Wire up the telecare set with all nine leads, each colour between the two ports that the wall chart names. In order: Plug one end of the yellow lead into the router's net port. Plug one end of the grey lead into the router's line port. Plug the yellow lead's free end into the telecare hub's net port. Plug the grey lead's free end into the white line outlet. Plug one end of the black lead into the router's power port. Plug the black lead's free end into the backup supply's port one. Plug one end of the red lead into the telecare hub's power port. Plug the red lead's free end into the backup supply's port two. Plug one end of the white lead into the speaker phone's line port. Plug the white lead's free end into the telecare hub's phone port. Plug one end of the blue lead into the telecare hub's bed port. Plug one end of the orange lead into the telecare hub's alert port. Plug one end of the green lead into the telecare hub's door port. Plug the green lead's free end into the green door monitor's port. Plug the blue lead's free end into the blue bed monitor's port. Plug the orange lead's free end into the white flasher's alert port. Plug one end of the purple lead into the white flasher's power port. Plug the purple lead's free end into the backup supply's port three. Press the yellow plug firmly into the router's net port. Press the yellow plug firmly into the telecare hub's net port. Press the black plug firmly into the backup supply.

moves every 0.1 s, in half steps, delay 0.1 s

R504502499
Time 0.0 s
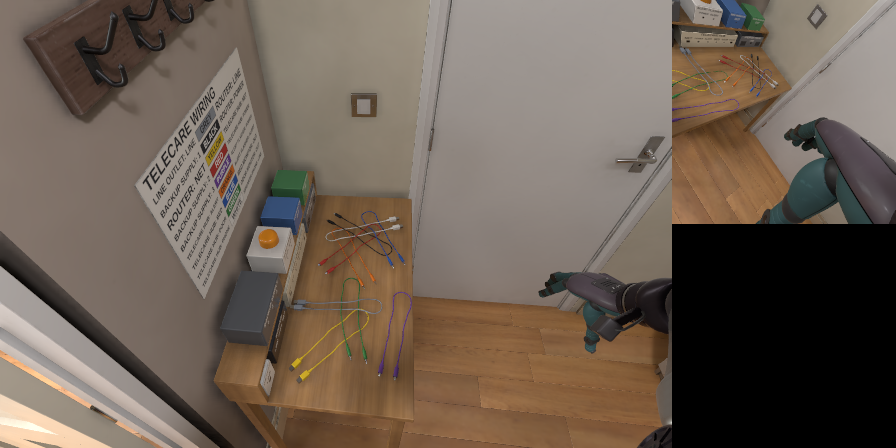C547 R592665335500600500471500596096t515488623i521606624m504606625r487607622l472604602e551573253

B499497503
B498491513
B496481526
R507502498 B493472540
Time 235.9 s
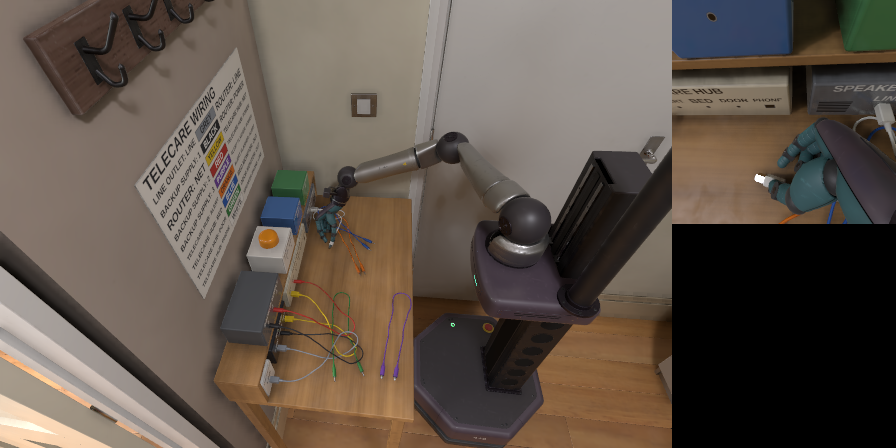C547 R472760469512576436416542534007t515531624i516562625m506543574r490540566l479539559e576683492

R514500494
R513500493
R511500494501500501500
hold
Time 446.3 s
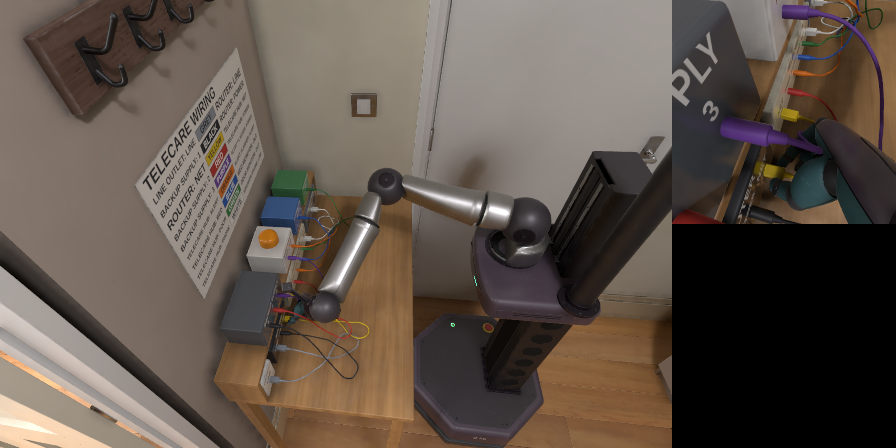C547 R447754388440579484516531594004t515534625i515561626m507544573r490541566l478539560e519669435

Rm500500497r500500497l501501497
Rm500500497r500500497
Rm500500497r500500497l500500498
Rm500500497r500500497l500500498
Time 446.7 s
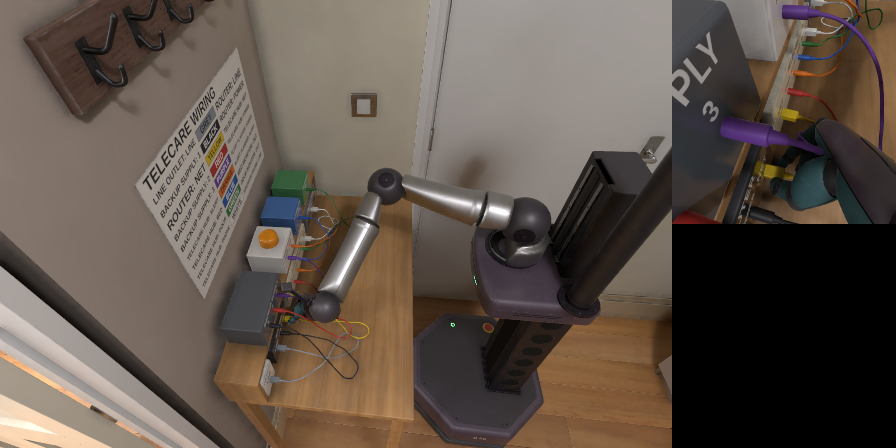C547 R447754388440579484516531594002t515534624i516559626m507544569r490540562l479540556e519669435

hold
Rm500500497r500501497l500501498
hold
R499498501t504530487i506470486m500500497l500501498
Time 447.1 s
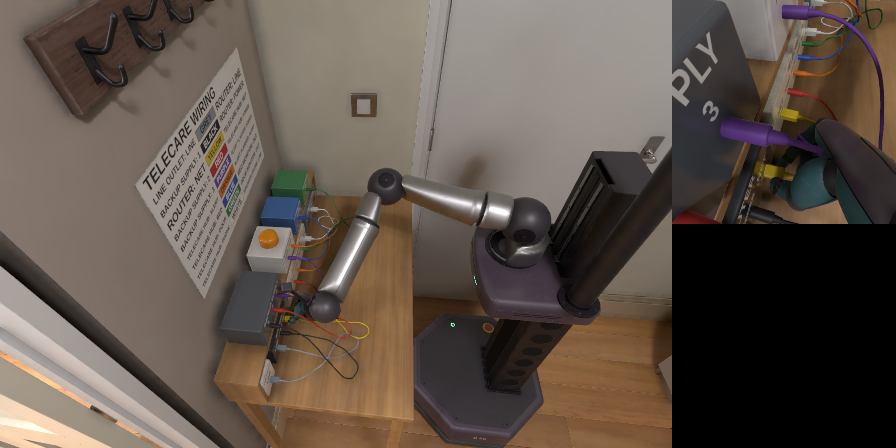C547 R447754388440579484516531594002t515534624i516559626m507544566r490541559l479540553e519669435

R494498500t505534483i507466482m500501498r500501499
R490498499t505535483l500501499
R486498497i507466482r500501499
R486498497r499501499
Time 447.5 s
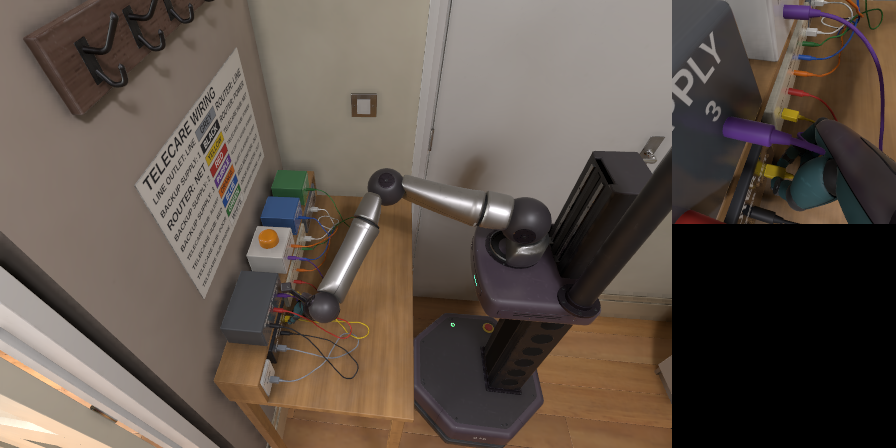C547 R447754388440579484516531594002t514535624i516559626m507545563r490542557l478541552e518669435

hold
hold
hold
hold
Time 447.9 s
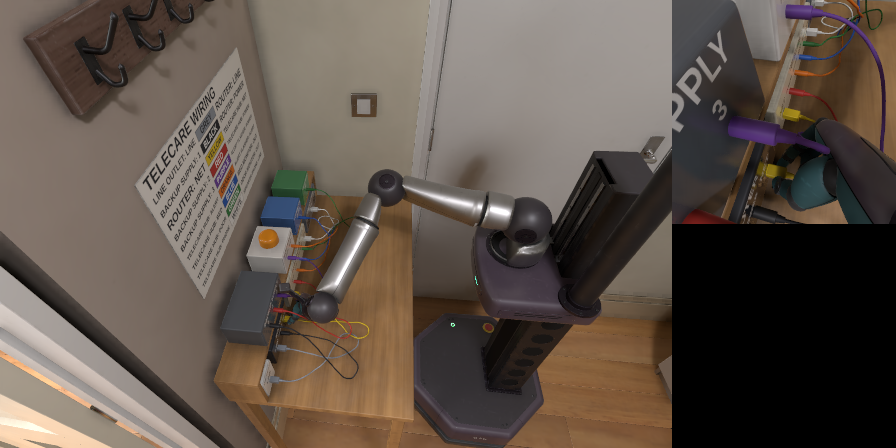C547 R446754388441579485517531594001t513536624i516560626m507545563r490543556l478542551e518670434

R487500502
hold
R494500503
R500500503t506533485
R503500503t505524490i505474488m500500502r500500502l501499501
Rt503507497i501492496m499500504r500499504l500499503
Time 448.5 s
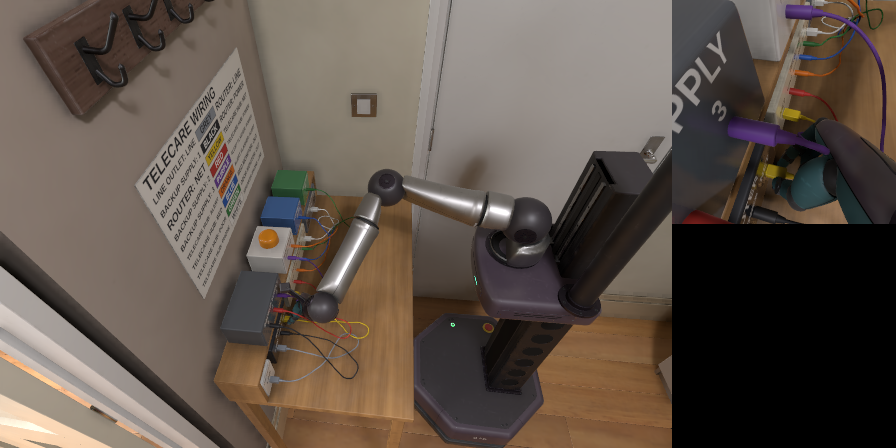C547 R446754388440579484517531594002t513536624i516559626m507545563r490543556l478542551e518670434

Rt502494500i500505499m499499506r500499506l501498504
Rt502492501i500506500m500499508r500499504l500499503
Rt502492501i499506501m500499506l501498504
Rt501496501m500499504r500500502
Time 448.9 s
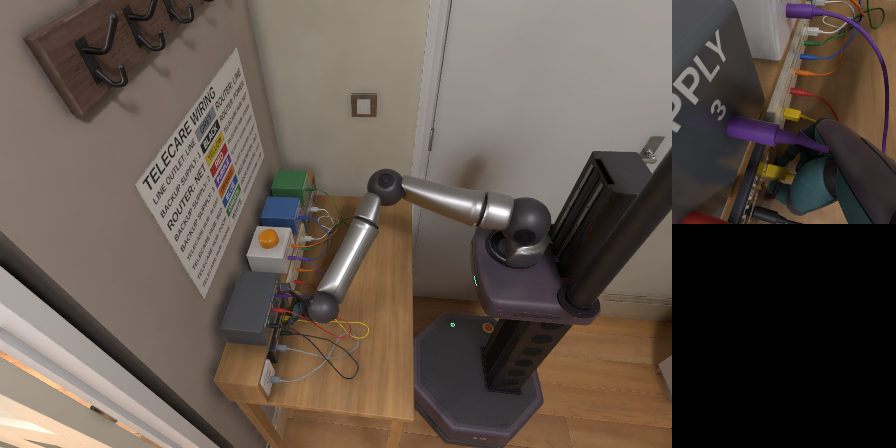C547 R446755388440579484516531594010t515529624i516564625m506544571r490541562l478540555e518669435

Rt500499500i500501500m500500502l501499503
R504496501t500501500r500500502
R510488501i500499500r500500502
R517480503l500501501
R524474498r500499501
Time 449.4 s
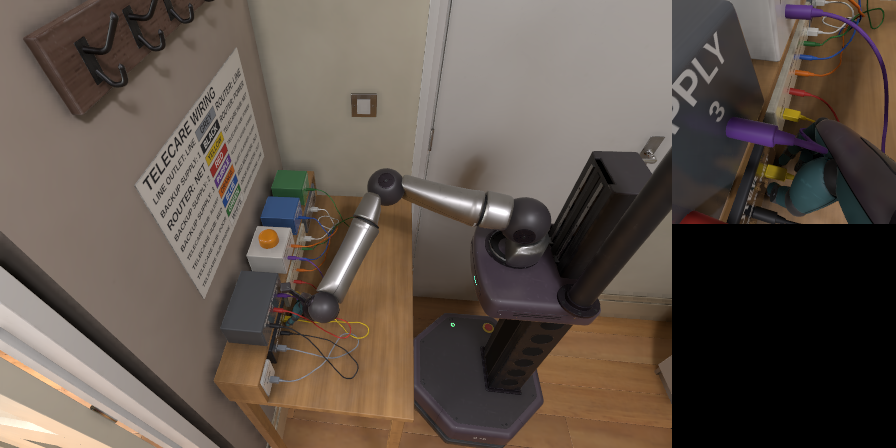C547 R446754388440579484516531594012t515527625i515566626m506544574r490541565l479538559e519669435

R524476492r500499501
R518482490
hold
hold
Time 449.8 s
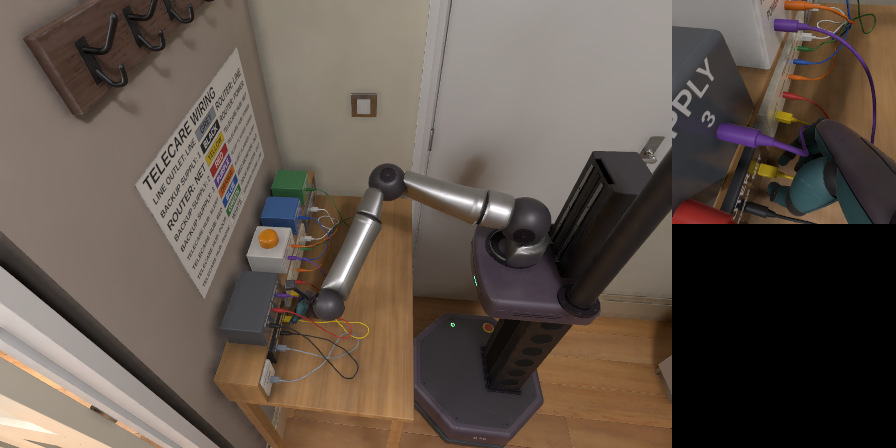C547 R450751387440578484516531594012t515528625i515566626m506544574r490540566l479539560e519666436

hold
hold
R507492498
R514484494
R522472488
